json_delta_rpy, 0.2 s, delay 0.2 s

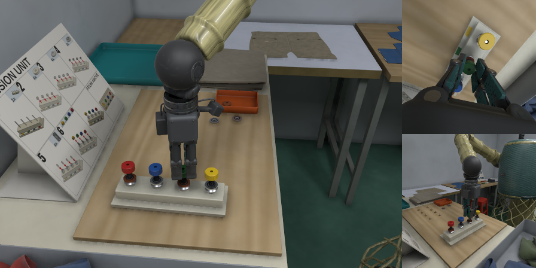R 678 315 910, 0 0 -100, -54 84 0, 23. Base. Camera 374 843 1426, 36 -73 -58, -90 -44 0

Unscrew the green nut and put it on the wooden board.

{"arm": {"rotation": {"roll": 0.0, "pitch": -0.1, "yaw": 21.7}, "grip": 0.16}}
